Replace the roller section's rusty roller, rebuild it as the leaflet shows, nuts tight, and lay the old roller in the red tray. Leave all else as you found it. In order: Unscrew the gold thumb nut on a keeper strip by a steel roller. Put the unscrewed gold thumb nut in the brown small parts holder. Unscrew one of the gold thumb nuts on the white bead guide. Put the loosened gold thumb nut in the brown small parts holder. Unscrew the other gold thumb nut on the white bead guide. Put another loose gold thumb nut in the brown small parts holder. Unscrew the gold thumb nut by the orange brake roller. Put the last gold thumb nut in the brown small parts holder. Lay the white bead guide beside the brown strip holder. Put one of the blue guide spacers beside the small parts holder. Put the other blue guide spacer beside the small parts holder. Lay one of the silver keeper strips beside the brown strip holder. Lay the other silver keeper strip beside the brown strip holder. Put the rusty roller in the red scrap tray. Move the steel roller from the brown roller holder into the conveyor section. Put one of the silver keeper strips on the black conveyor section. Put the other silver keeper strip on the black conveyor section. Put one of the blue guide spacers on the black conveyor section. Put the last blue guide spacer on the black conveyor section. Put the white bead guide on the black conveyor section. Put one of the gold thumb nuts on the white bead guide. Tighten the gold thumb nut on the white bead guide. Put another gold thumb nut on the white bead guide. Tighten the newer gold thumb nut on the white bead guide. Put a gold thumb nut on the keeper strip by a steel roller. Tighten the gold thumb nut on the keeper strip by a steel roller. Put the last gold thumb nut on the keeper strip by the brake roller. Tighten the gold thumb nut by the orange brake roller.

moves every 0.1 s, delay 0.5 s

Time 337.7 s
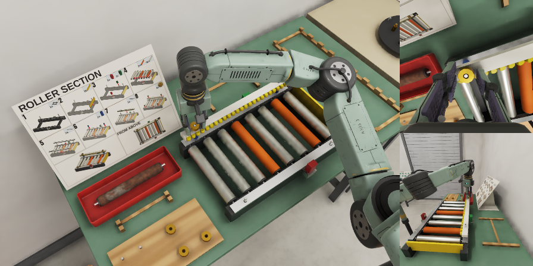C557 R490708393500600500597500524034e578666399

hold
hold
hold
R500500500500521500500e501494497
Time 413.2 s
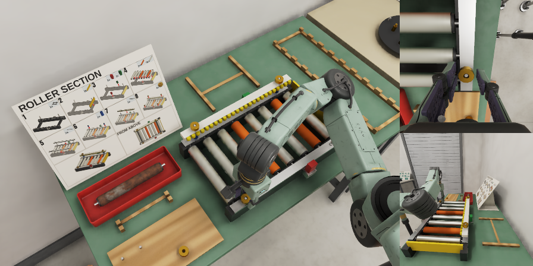C557 R526719341500600500556500417036e585683404

hold
hold
R500500500500512500500e503491499
R500500500500525500500
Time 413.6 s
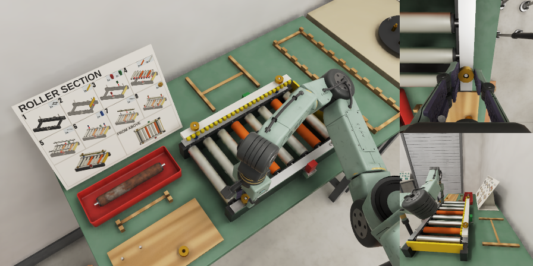C557 R526719340500600500556500417026e585683404

R500500500500537500500e508481498
R500500500500545500500
R500500500500549500500e511475495
R500500501500549500500
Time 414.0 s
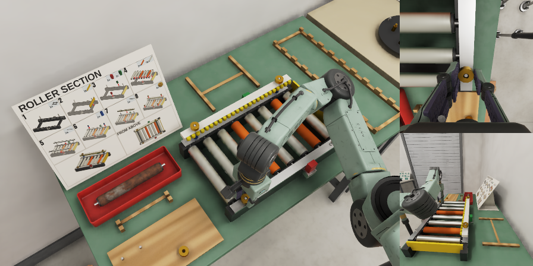C557 R526719340500600500554500416026e585683404

R500500501500549500500e511474493
R500500501500549500500
R500500501500551500500e505488496
R500500501500551500500e502496498
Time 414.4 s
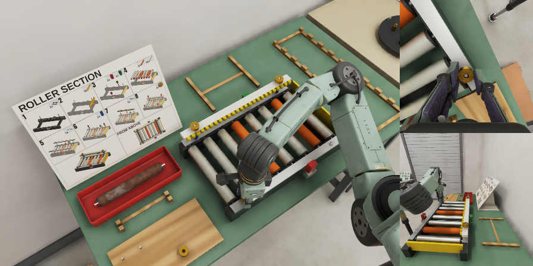C557 R526719340500600500497500400026e588675403

R500500501500550500500e500500500
R500500501500550500500e499503501
R500500501500550500500e500500500
R501500501500551500500e499503501
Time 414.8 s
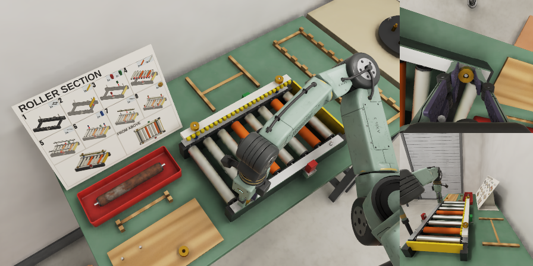C557 R525719340500600500429500429026e593664401

R501500501500550500500
R501500500500550500500e501499499
R501500500500551500500e500501500
R501500500500549500500e499502500
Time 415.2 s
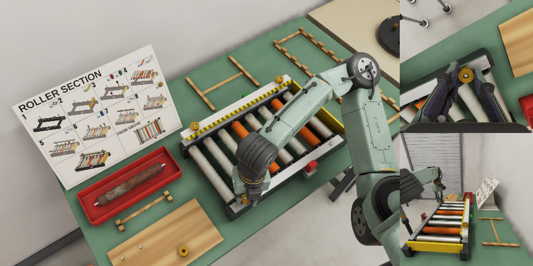C557 R525719340500600500400500498026e593664400

R501500500500549500500e499503501
R501500500500550500500e500500500
R501500500500550500500e499502501
R501500500500550500500e501497499
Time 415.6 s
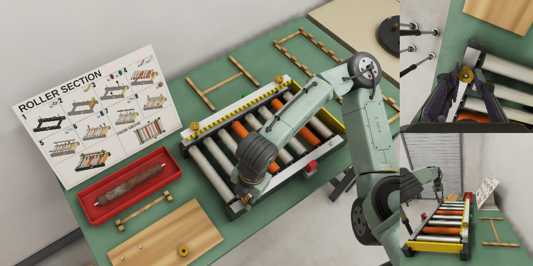C557 R525719341500600500427500568026e593663400

R501500500500549500500e500499499
R501500500500549500500e500500499
R500500500500550500500e499501500
R500500499500550500500e498503501
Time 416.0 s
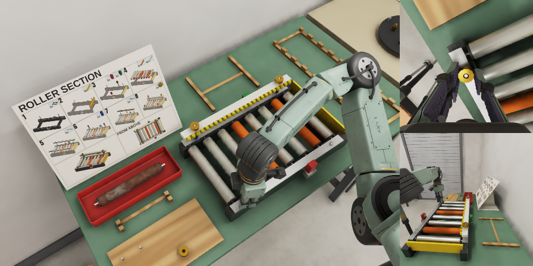C557 R525719341500600500494500600026e593664400

R500500499500549500500e499499499
R500500500500550500500e499502500
R500500500500550500500e501496499
R500500500500550500500
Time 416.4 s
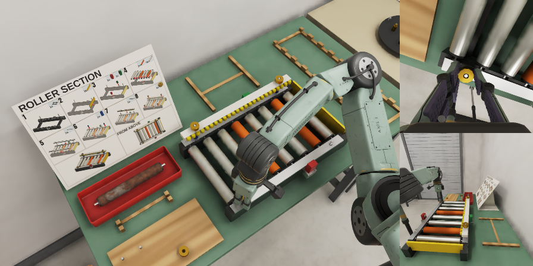C557 R525719341500600500565500576026e593663400

R500500501500541500500e506486494
R500500501500532500500e501500499
R500500500500518500500
R500500500500506500500
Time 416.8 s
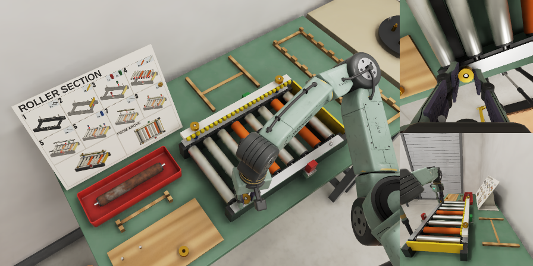C557 R526719340500600500599500512026e593664400

hold
hold
hold
hold
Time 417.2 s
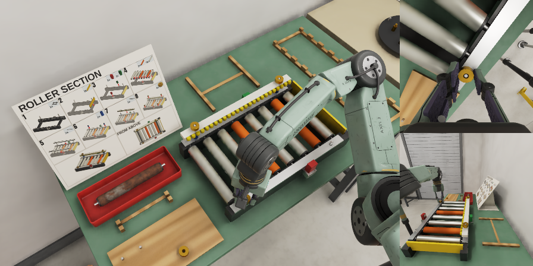C557 R526719341500600500591500458026e594661399

R500501500
hold
hold
R500501500500501500514
R500501500500501500510
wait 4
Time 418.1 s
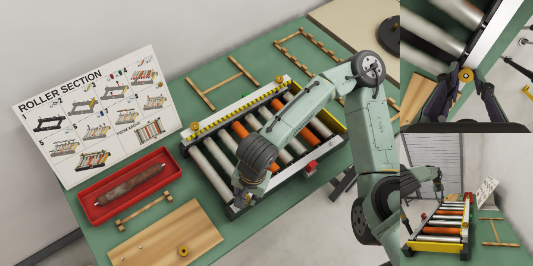C557 R526719341500600500590500457026e594661399

R500500500500493500500
R500500500500481500500
R500500500500468500500
R500500500500456500500
R500500500500450500500
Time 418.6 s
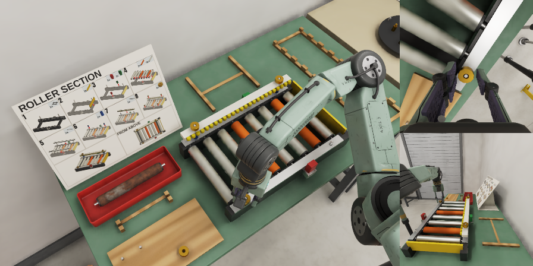C557 R526719341500600500590500456036e594660399

R499501500500447500500e489525506
R499501500500448500500e495509502
R500501500500447500500e499499500
R501500500501447500500e500499499
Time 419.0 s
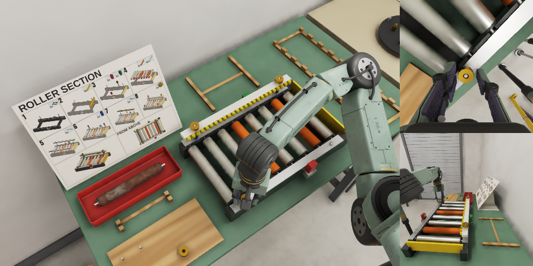C557 R526719341500600500598500482036e592665401

R500500500500447500500e499502500
R500500500500454499500e500499500
R500500500500461500500
R500500500500475500500
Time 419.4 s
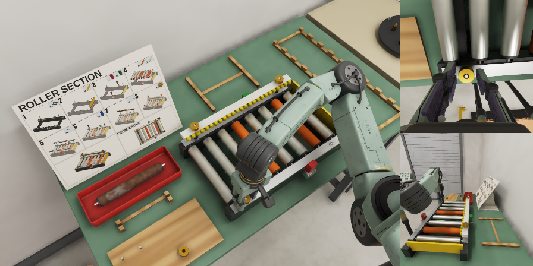C557 R525720341500600500582500557036e589674403

R500500500500489500500
hold
R500500500
R500500500500500500480
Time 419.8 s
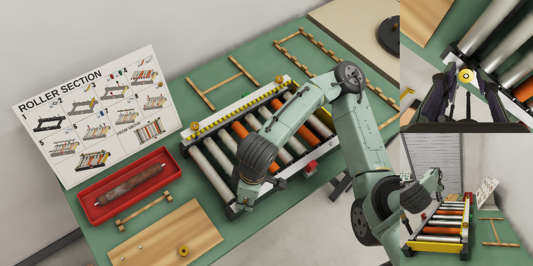C557 R526720341500600500519500598036e589674403

hold
R500500500
hold
hold
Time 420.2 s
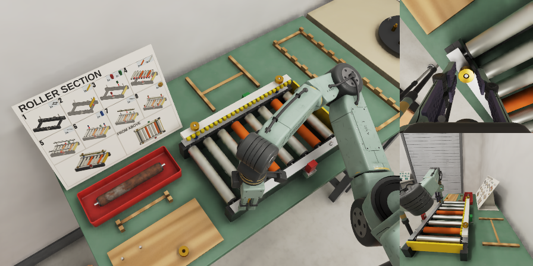C557 R526720341500600500496500600036e588677404

hold
hold
hold
hold
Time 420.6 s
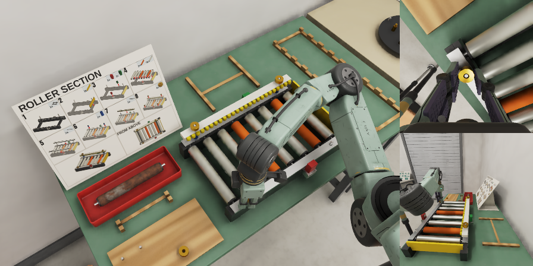C557 R526720341500600500496500600027e588677404

hold
R500500500500512500500e503490498
R500500500500525500500
R501500500500537500500
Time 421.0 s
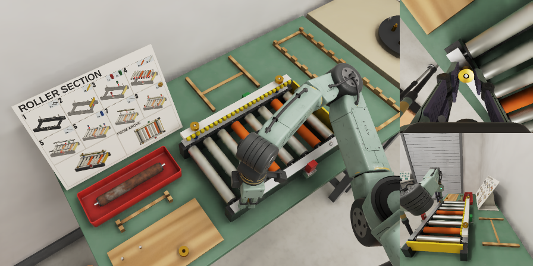C557 R526720341500600500496500600026e588677404

R501500500500545500500
R500500500500542500500e509477493
R500500501500532500500
R500500500500518500500
R500500500
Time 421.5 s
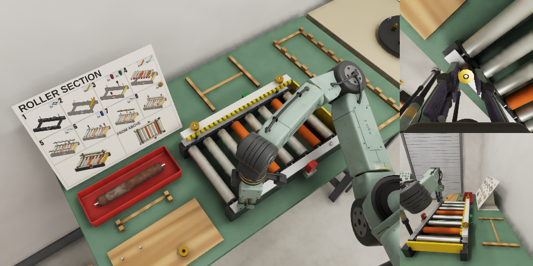C557 R525720341500600500514500599026e589674403

hold
hold
R500500500500522500500e500498499
R500500500500540500500e500497499
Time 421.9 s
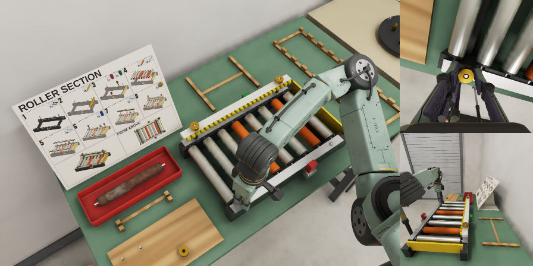C557 R525720341500600500565500576026e593666401

R500500500500530500500
R500500500500510500500
hold
R500500501
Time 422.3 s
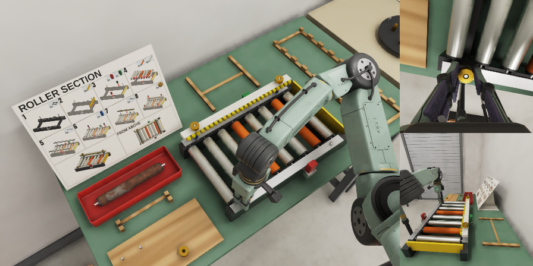C557 R526720341500600500569500572026e593665401

R500500501500505500500
R500500501500523500500e499504501
R500500501501539500500e500499499
R500500500500528500500
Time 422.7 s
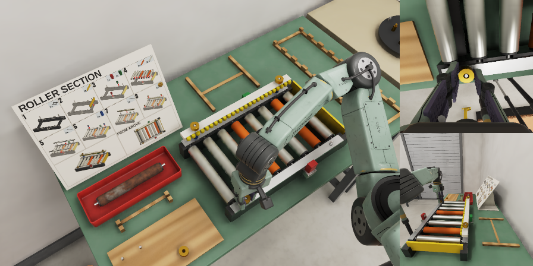C557 R525720340500600500591500542026e593664400

R500500500500512500500
hold
hold
R500500500500501500515
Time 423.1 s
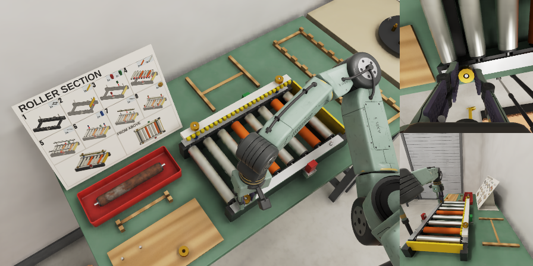C557 R525720341500600500596500528026e593664401

R500500501500500500512
hold
hold
R500498499
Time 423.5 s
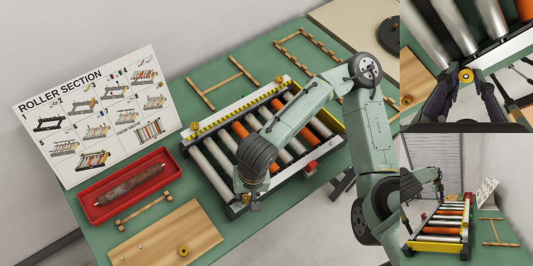C557 R526720340500600500600500504026e593663400

R500490499
R498481499500498500500
R494474496500492500500
R487472490500485500500
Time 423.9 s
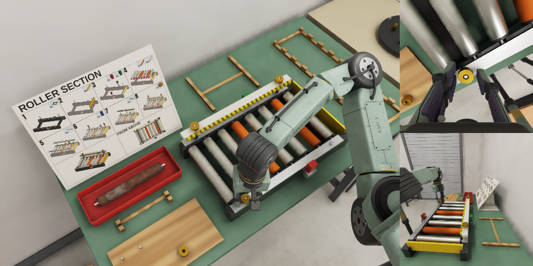C557 R526720341500600500600500504038e594663400

R479484484500479500500
R472496480500473500500
R470503478500471500500
R471503478500471500500
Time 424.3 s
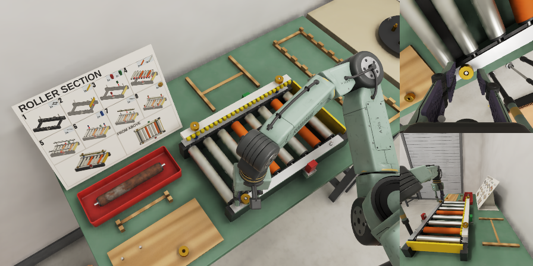C557 R525715340500600500600500505038e593662399

R472503478500472500500e461505487
R470502477500471501500
R470502478500471501500
R470502478500471501500
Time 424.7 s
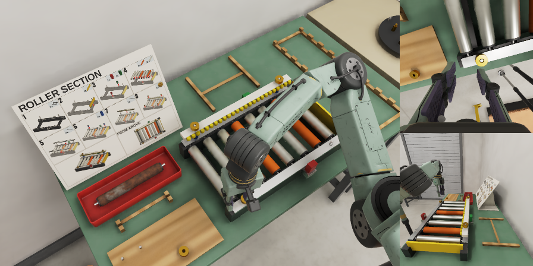C557 R517708334500600500593500535038e580661397

R470504478500471500500
R471505479500471500500
R472512480500471501500e472510482
R476520483500473501500
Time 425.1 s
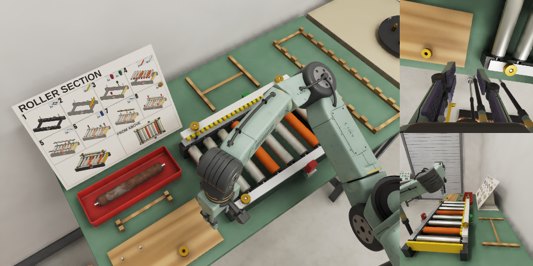C557 R504709324501600500569500572038e562664391

R484529488500478501500
R492535494500485501500
R498531499500491501500
R500522500499495501500
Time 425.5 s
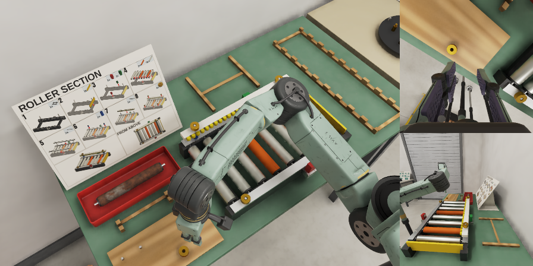C557 R490711314501600500531500595038e545669382

R500511500
R500503501500499500500
hold
hold
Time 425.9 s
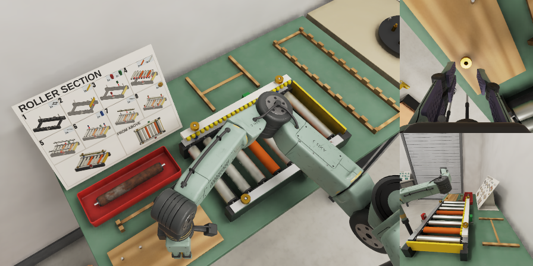C557 R483722309501600501498499600038e538677378

R500502500e501497500
R500505500
R500507500
R500508500
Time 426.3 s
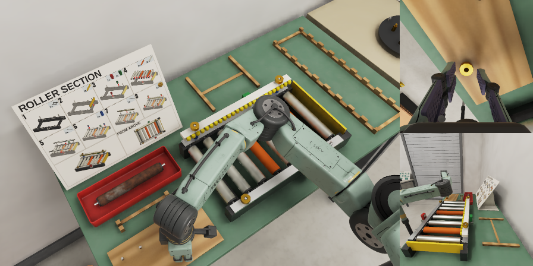C557 R483728309500600500493500600038e538681379

R500509500
R500509500
R500507500
R499505500
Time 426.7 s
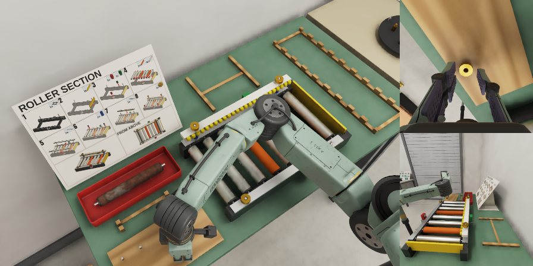C557 R483729309500600500493500600038e538680379

hold
hold
hold
R500500500500500500478
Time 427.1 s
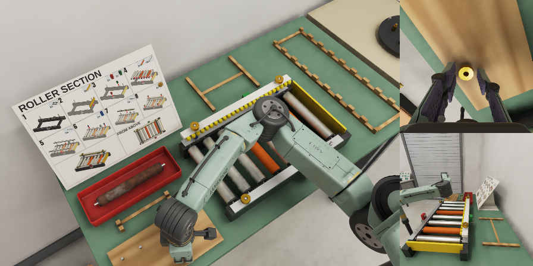C557 R483733309500600500493500600038e538682380

hold
hold
hold
hold
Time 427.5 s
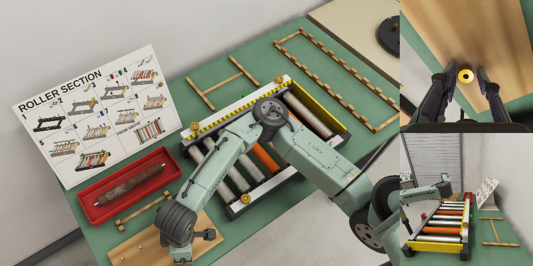C557 R483735309500600500493500600038e538683380

hold
hold
hold
hold
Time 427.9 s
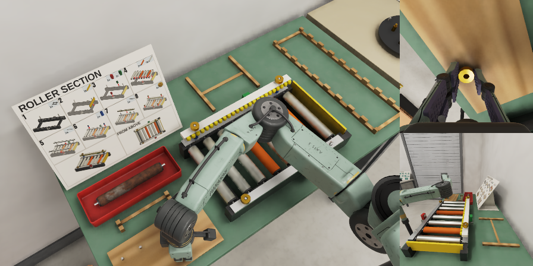C557 R483735309500600500493500600026e538683380

hold
R500489500500499500500
R500476500500498500500
R501464500500496500500e502481497
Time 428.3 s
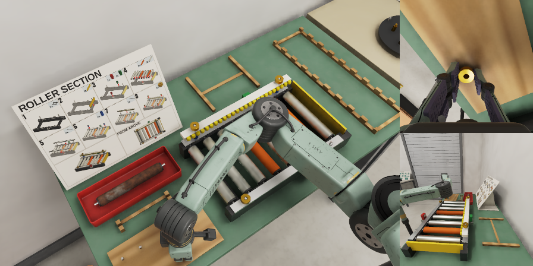C557 R483735309500600500493500600026e538683380

R503458502500494500500
R509458507500491500500e511472502
R517465513500488500500e520470508
R526475521500484500500
R532486527500482499500e530500523
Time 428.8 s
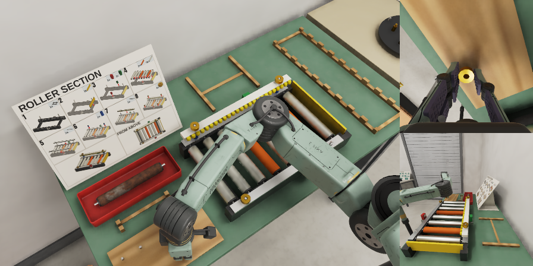C557 R483729309500600500492500600026e538681379

R535492530500481499500e537496525
R536493530500481499500e542492523
R537493530500481499500e542497522
R536494529500481499500e544496519
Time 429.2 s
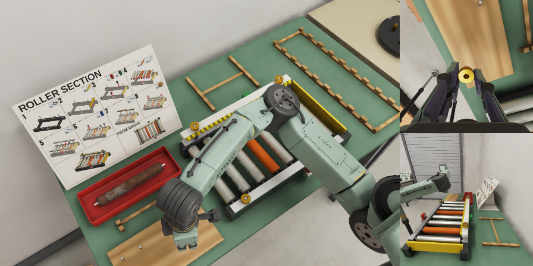C557 R487712312500600500478500598026e543669381

R535495529501480499500e545497516
R537495529501479499500e549496513
R538496528500478499500e549501512
R538497527500478499500e551502510
